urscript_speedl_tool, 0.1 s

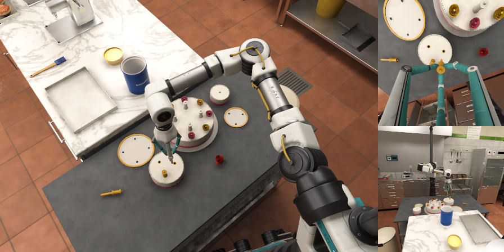R -111 1069 505, 2 100 -9, 95 -5 -31, 11, tips 0 -13 198, 11 6 199, -8 5 198. Base. Camera 1258, -3 86 51, 100 3 0

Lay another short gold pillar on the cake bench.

speedl(in_tool([-0.216, -0.024, -0.028, -0.29, -0.49, 0.09]), a=5)
rq_move(255)
set_thumb([0.000, 0.000, 0.000])
set_index([0.000, 0.000, 0.000])
set_middle([-0.009, 0.005, 0.000])
set_base([0.000, 0.000, 0.00])
